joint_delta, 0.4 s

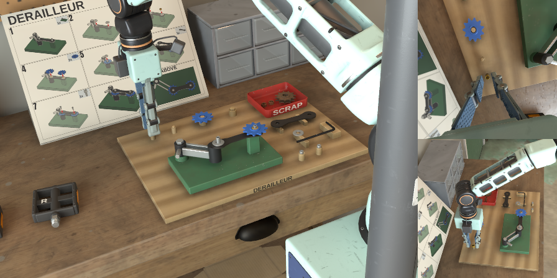R joints -20 51 -2 67 2 62 107, 624 198 934, 0 0 -100, -100 0 0, 25. Torso joints 375. Base. Camera -425 452 1555, 79 -29 -53, -40 -91 -9

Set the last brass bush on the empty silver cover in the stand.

R500504500502501493499500 B500500500
